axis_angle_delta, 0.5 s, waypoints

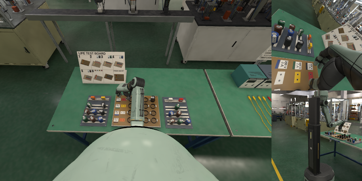R 611 97 115, -1 -1 -100, 53 85 -1, 45, tips 20 24 149, 31 88 150, 8 88 150, -13 48 79. Base. Head 0 55. Camera 102 0 928, 57 0 -82, 0 -100 0

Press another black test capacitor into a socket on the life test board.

position: -3.5 16.2 -1.2; rotation: 0.02 -0.02 -1.00 18.9; gripper: 4.5; thumb: 0.0 0.0 0.0; index: 0.0 0.0 0.0; middle: 0.0 -0.1 0.0; ring: 0.0 0.0 0.0
base: 0.0 0.0 0.0
